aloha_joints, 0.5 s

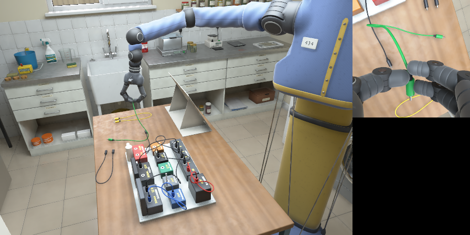R joints -40 85 35 99 -75 -9 150, 563 -804 232, 18 -5 -98, 55 -82 15, 0, tips 0 -14 158, 15 4 160, -15 14 161. Torso joints 946. Base. Camera 1306 314 871, -60 -62 -50, -70 71 -3
[-0.704, 1.478, 0.612, 1.724, -1.312, -0.161, 2.616, 0.00, 0.000, -0.014, 0.158, 0.015, 0.004, 0.160, -0.015, 0.014, 0.161, 0.946, 0.000, 0.000, 0.000]

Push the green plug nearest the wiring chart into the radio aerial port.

[-0.704, 1.484, 0.610, 1.731, -1.313, -0.162, 2.627, 0.00, 0.000, -0.008, 0.155, 0.015, -0.001, 0.158, -0.015, 0.007, 0.158, 0.946, 0.010, 0.018, -0.004]
